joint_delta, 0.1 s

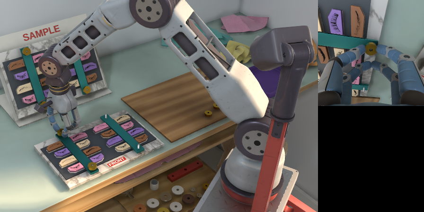R joints -7 41 95 -5 46 26, 880 60 47, -2 -7 -100, 96 -26 0, 19, tips 19 -17 147, 18 18 146, -18 7 143, -18 -6 142. Torso joints 383. Base. Camera 94 1056 1051, 34 -73 -59, -89 -46 5

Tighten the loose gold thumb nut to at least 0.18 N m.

R500500500512515791485t500511496i500484494m500497498r500504498 B500500500
